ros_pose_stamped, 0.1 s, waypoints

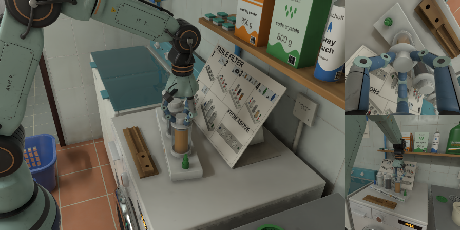R 456 -2 170, 0 0 -100, -24 97 0, 32, tips 0 -23 146, 21 11 145, -21 13 146. Base. Camera 169 -694 659, 29 79 -54, 94 -35 0
pose: {position: {x: 0.4559, y: -0.0024, z: 0.1704}, orientation: {x: -0.119, y: 0.993, z: 0.000, w: 0.001}}
gripper: {position: 0.0318}
thumb: {thumb_x: 0.0000, thumb_y: -0.0228, thumb_z: 0.1458}
index: {index_x: 0.0215, index_y: 0.0114, index_z: 0.1452}
middle: {middle_x: -0.0211, middle_y: 0.0125, middle_z: 0.1455}
base: {forward: 0.0000, left: 0.0000, turn_left: 0.000}

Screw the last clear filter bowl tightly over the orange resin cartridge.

pose: {position: {x: 0.4564, y: -0.0014, z: 0.1705}, orientation: {x: 0.236, y: 0.972, z: -0.001, w: 0.001}}
gripper: {position: 0.0174}
thumb: {thumb_x: 0.0000, thumb_y: -0.0092, thumb_z: 0.1398}
index: {index_x: 0.0046, index_y: 0.0029, index_z: 0.1372}
middle: {middle_x: -0.0048, middle_y: 0.0023, middle_z: 0.1373}
base: {forward: -0.0006, left: 0.0001, turn_left: 0.001}
